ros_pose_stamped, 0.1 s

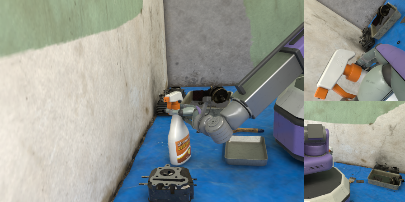R 400 553 216, 87 48 10, 49 -86 -13, 61, tips 13 9 122, 19 85 123, 4 84 123, -12 88 119, -26 98 100. Camera -545 1281 591, 80 -54 -28, -58 -82 -7
pose: {position: {x: 0.3999, y: 0.5526, z: 0.2156}, orientation: {x: -0.661, y: -0.122, z: -0.704, w: 0.230}}
gripper: {position: 0.0606}
thumb: {thumb_x: 0.0131, thumb_y: 0.0088, thumb_z: 0.1219}
index: {index_x: 0.0194, index_y: 0.0848, index_z: 0.1226}
middle: {middle_x: 0.0044, middle_y: 0.0840, middle_z: 0.1229}
ring: {ring_x: -0.0119, ring_y: 0.0877, ring_z: 0.1190}
little: {little_x: -0.0256, little_y: 0.0985, little_z: 0.0999}

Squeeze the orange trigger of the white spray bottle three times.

pose: {position: {x: 0.3996, y: 0.5532, z: 0.2132}, orientation: {x: -0.661, y: -0.120, z: -0.703, w: 0.233}}
gripper: {position: 0.0670}
thumb: {thumb_x: 0.0122, thumb_y: 0.0066, thumb_z: 0.1219}
index: {index_x: 0.0195, index_y: 0.0882, index_z: 0.1226}
middle: {middle_x: 0.0044, middle_y: 0.0872, middle_z: 0.1229}
ring: {ring_x: -0.0120, ring_y: 0.0900, ring_z: 0.1190}
little: {little_x: -0.0283, little_y: 0.0996, little_z: 0.0991}
